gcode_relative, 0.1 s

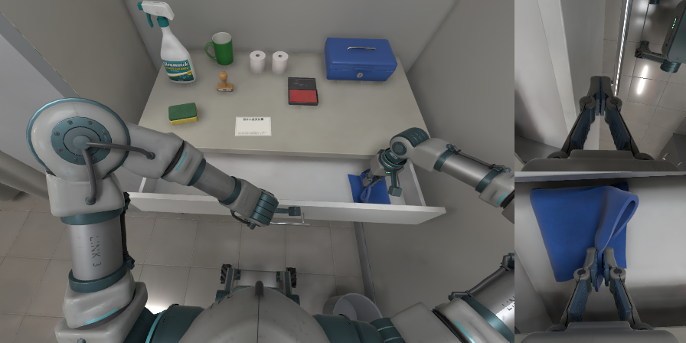R 500 -367 822, -3 3 -100, 0 100 3, 7. L 362 5 841, 24 0 -97, -97 1 -24, 0. Base. Camera 156 0 1504, 47 3 -88, 5 -100 0

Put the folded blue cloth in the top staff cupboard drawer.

T1 G91 G1 X0.7 Y-11.7 Z14.2 A-2.4 B-0.1 C0.0 S6.6
